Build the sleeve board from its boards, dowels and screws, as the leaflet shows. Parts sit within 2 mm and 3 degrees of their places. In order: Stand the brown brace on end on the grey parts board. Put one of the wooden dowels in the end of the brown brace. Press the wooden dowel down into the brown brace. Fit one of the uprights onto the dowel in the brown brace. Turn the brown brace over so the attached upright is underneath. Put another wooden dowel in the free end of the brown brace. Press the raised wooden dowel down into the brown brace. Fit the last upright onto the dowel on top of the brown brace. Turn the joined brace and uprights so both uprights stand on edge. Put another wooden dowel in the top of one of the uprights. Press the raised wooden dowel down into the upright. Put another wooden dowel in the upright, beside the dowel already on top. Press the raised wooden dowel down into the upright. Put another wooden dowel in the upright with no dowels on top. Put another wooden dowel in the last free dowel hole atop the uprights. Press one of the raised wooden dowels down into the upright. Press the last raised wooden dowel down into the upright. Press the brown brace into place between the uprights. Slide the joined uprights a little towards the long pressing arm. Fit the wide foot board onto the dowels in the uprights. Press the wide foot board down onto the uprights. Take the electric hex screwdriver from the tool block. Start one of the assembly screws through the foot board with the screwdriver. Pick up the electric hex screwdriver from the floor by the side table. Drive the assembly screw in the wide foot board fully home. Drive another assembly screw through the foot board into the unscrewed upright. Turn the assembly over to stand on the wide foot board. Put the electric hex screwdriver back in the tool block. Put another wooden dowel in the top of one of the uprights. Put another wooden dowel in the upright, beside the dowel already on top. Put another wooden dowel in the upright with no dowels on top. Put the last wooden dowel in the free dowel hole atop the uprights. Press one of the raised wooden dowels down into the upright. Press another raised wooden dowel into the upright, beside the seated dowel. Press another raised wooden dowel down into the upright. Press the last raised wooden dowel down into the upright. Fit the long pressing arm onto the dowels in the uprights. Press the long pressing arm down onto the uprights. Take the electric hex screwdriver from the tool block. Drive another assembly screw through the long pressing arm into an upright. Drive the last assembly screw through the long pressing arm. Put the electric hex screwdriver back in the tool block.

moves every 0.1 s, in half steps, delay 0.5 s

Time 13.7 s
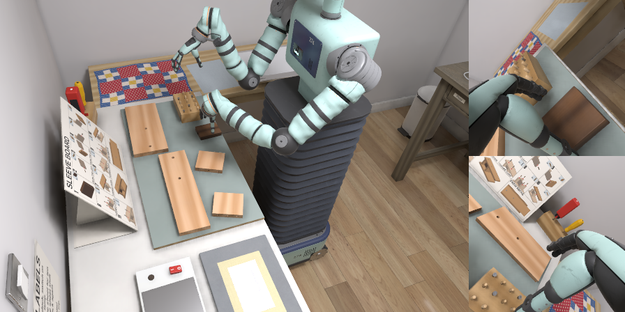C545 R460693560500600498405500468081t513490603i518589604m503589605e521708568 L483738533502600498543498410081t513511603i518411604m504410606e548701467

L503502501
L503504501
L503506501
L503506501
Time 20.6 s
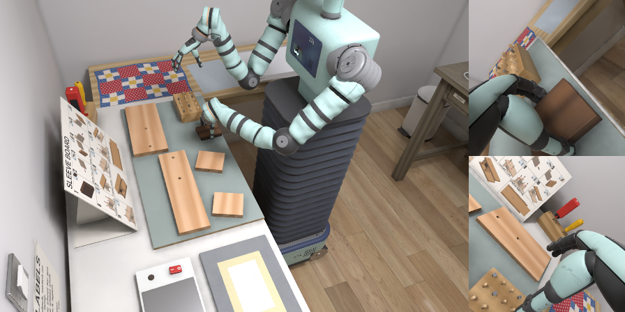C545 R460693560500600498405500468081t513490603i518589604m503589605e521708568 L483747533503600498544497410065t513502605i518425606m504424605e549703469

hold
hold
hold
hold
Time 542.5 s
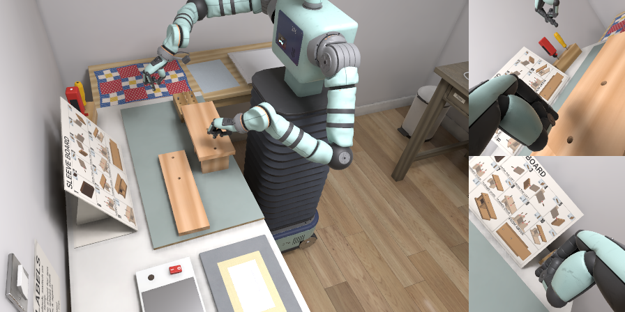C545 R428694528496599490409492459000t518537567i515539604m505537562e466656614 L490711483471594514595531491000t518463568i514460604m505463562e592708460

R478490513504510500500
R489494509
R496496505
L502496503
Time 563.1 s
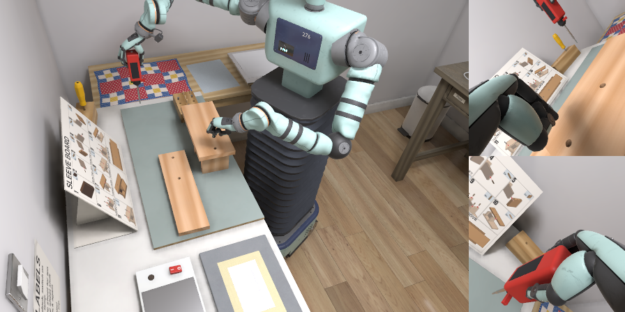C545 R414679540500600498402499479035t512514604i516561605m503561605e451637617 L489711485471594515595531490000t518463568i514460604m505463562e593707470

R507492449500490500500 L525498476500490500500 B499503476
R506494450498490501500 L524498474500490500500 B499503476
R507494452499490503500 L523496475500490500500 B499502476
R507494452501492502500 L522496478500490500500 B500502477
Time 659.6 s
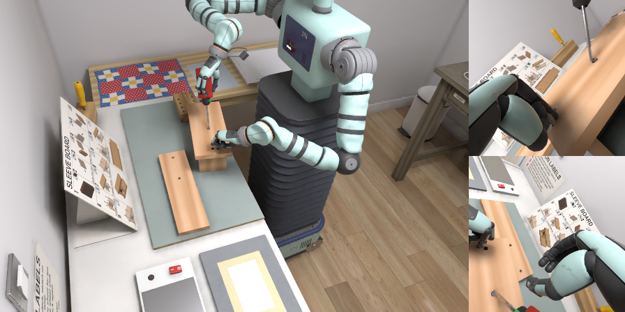C545 R482683508500600497429498430018t515523603i517553604m503555604e469643592 L493721480469594515594533490000t518463568i514460605m505463562e598712457

Rt499505500i500495500m500494500 Li500507497
Rt499504500i500495500m500495500
Rt500505500i500495500m500494500 L503512501
Rt500505500i500494500m500495500 Li501507497
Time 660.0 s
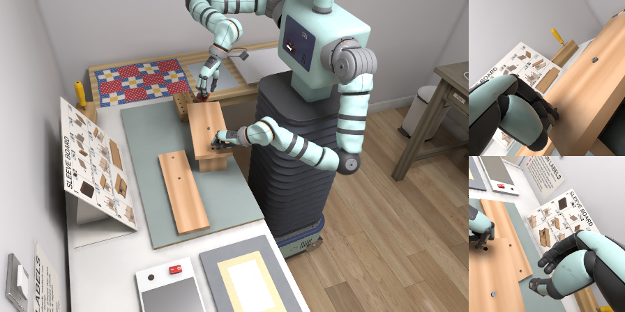C545 R482683507500600497429498430015t513525604i517552605m503552606e469643592 L493721480469594516594533490000t518463568i516461604m505463562e598712457

Rt500505500 Li501508497
Rt500505500
Rt500502499i500496499m500498499 Li501506498
Rt501507498i500494498m500497499
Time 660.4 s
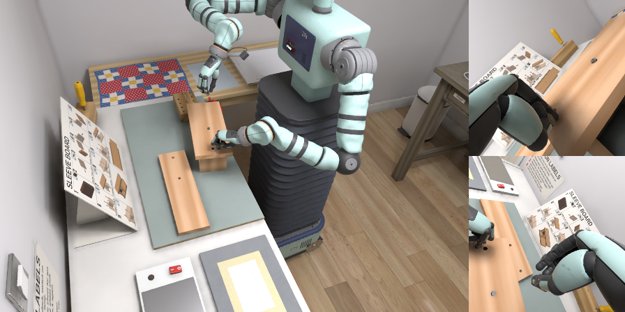C545 R482683508500600497429498430004t513530605i517547606m503546606e469643592 L493721480469594516594533490000t518463568i515461604m505463562e598712457

Rt502516493i499488495m501495497
Rt505534480i497477487m501489493 L502516499i500505498
Rt508541469i496471480m501486490 L502518499i500504498
Rt509541467i495470478m501485490 L502522499i501505498
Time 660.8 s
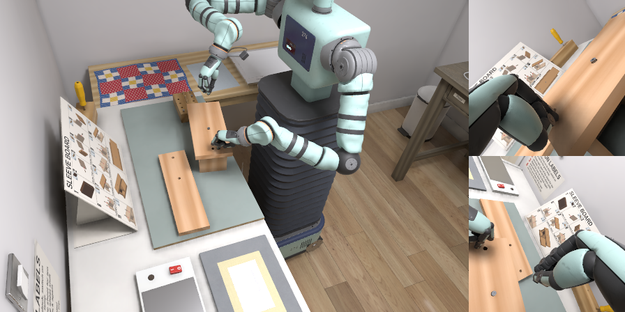C545 R482683508500600497429498430000t513534605i518543606m503542606e469643592 L493721480469594516594533490000t518463568i515462604m505463562e598712457

Rt509537468i496472479
Ri496474480 L499524498i500503499
Rt509536469 Li501505498
Rt509535470
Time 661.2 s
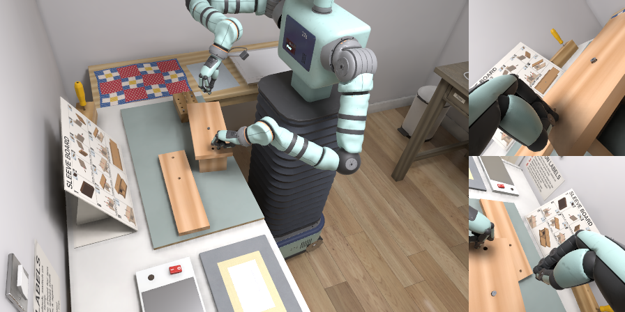C545 R482683508500600497429498430000t511541602i518538604m504540604e469643592 L494721480469594516594533490000t518463568i515462604m505463562e598712458

Li500503499
hold
Li500503499
hold
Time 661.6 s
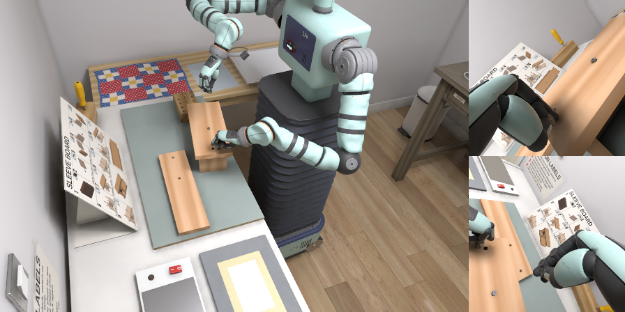C545 R482683508500600497429498430000t511543601i518537603m503539604e469643592 L494721480468594516594533490000t518463568i515462604m505463562e598712458

Li500502499
hold
Li500503499
L499500498500500500500i500503499
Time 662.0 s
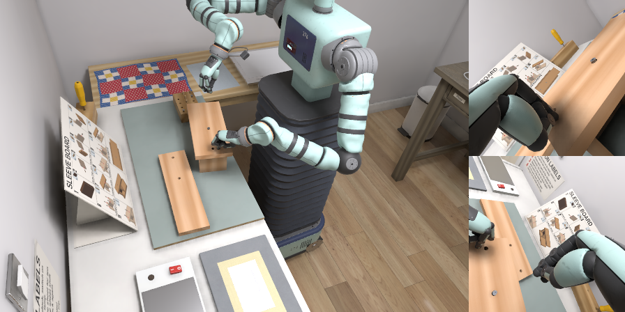C545 R482683508500600497429498430000t511543601i518537603m503539603e469643592 L494721480468594516594533490000t518463568i515461604m505463562e598712458

L499506498499500498500
L497512499500500496500i500501499
L503506501i500501500
L503498501
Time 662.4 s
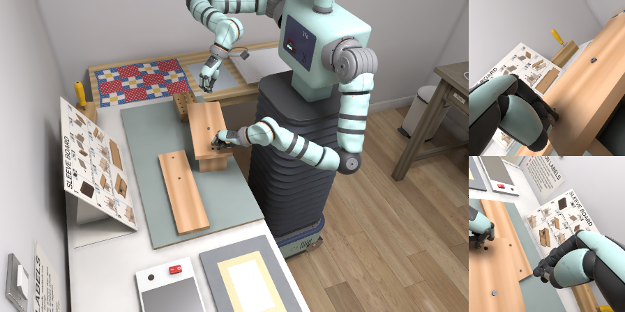C545 R482683508500600497429498430000t511543601i518537603m503539603e469643592 L494721480469594516594533490000t518463568i515461604m505463562e598712458

L500490500i499500500
L500482500i499499500
L501478502i499497501
L502480503
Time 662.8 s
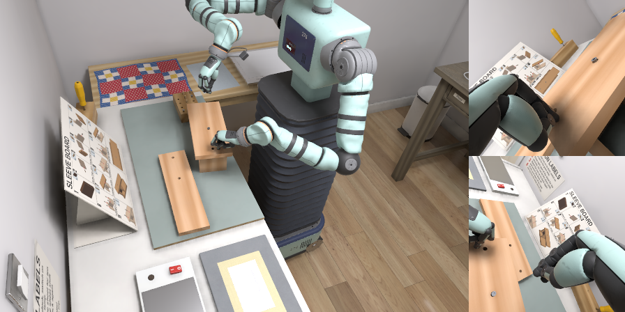C545 R482683508500600497429498430000t511543601i518537603m503539603e469643592 L493721480470594516594532490000t518463568i515463604m505463562e598711457

hold
L502494503
hold
hold
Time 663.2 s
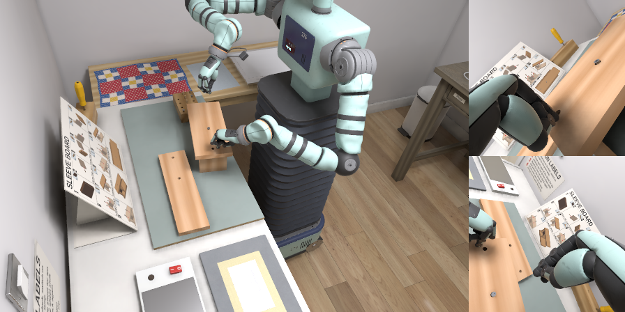C545 R482683507500600497429498430000t511543601i518537603m503539603e469643592 L493718480470594516594531490000t518463568i515462604m505463562e597711456

B499501500
B493504499
B483509497
B472515495
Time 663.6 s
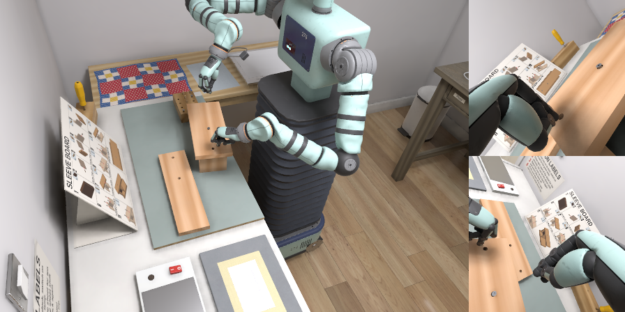C545 R482683507500600497429498430000t511543601i518537603m503539603e469643592 L493717480470594516594531490000t518463568i515461604m505463562e596710455

B462520493
B454524492
B449527492
B446528491
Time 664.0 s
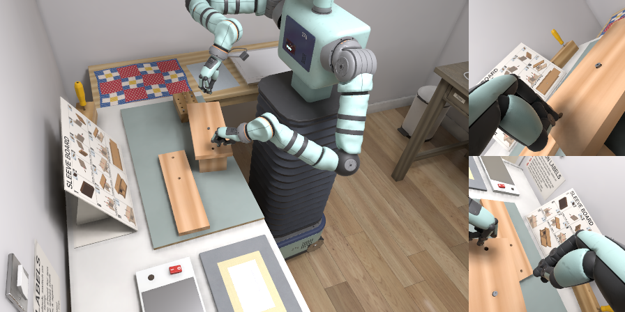C545 R484684508501600497428498430000t511543601i518537603m503539603e473643592 L495717480471594516595531489000t518463568i515461604m505463562e600710455

B447528491
B450527492
B455524492
B462520493
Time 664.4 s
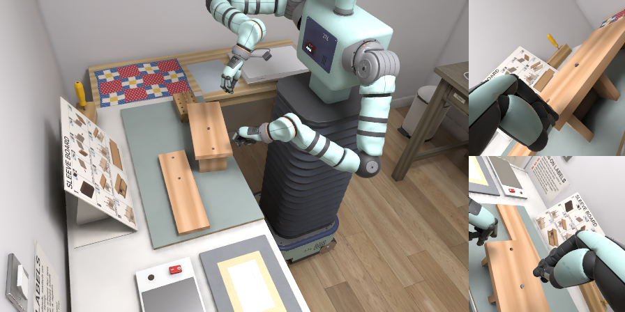C545 R507683509500600497427498432000t511543601i518537603m503539603e496643593 L518716481471594516594532487000t518463568i515461604m505463562e620710453

B472515496
B483509498
hold
hold
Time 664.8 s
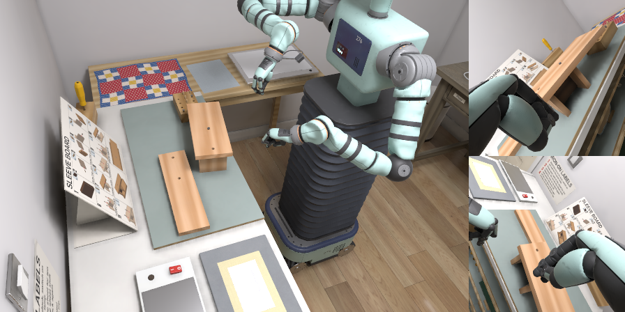C545 R534683508499600497425498434000t511543601i518537603m503539603e522643593 L543717480471594517594532484000t518463568i515461604m505463562e642710450

hold
hold
hold
hold
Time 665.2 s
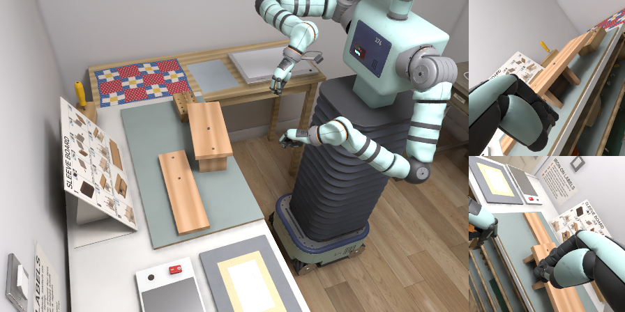C545 R542682508499600497424497435000t511543601i518537603m503539603e532643594 L551716480471594517593532484000t518463568i515461604m505463562e650710449

hold
hold
hold
Rt507531476i496478485m501490494
